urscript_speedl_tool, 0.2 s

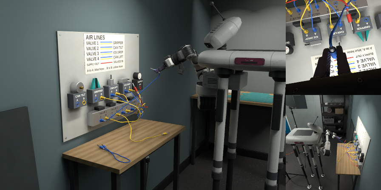R 92 183 1729, -76 53 38, -44 1 -90, 14. Base. Camera 1491, 0 19 98, 100 0 0

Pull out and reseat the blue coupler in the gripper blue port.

speedl(in_tool([-0.010, -0.013, -0.035, 0.00, 0.00, 0.00]), a=5)
rq_move(255)
set_base([0.000, 0.000, 0.00])
